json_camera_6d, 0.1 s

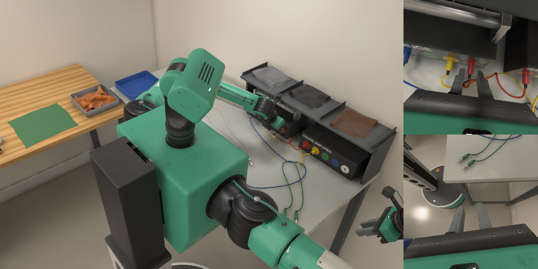R 495 289 1070, -45 37 81, 67 -47 58, 26. L 346 -28 1576, 46 38 80, 64 48 -60, 26. Base. Camera 1891, 0 -77 -64
{"right": {"position": [0.495, 0.289, 1.070], "rotation": [-0.594, -0.804, 0.036, 0.668, -0.467, 0.579], "gripper": 0.026}, "left": {"position": [0.346, -0.028, 1.576], "rotation": [0.614, -0.789, 0.016, 0.638, 0.484, -0.599], "gripper": 0.026}, "base": [0.000, 0.000, 0.000]}

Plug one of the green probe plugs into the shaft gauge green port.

{"right": {"position": [0.494, 0.289, 1.070], "rotation": [-0.594, -0.804, 0.037, 0.668, -0.467, 0.579], "gripper": 0.026}, "left": {"position": [0.332, -0.035, 1.556], "rotation": [0.614, -0.789, 0.017, 0.638, 0.483, -0.599], "gripper": 0.026}, "base": [0.000, 0.000, 0.000]}
